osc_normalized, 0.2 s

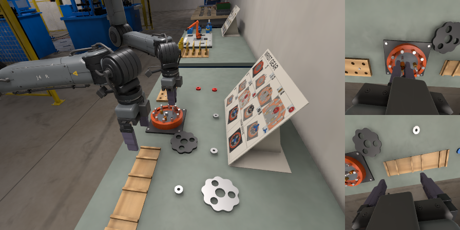R 270 -255 157, 0 0 -100, 0 -100 0, 94. L 318 20 102, 0 0 -100, -12 -99 0, 13. Base. Camera 465 -614 506, -19 78 -59, 98 18 -7

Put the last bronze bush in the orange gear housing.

[0.000, 0.000, 0.000, 0.000, 0.000, 0.000, -1.00, -0.009, 0.003, -0.057, 0.000, 0.000, 0.000, 1.00, 0.000, 0.000, 0.000]
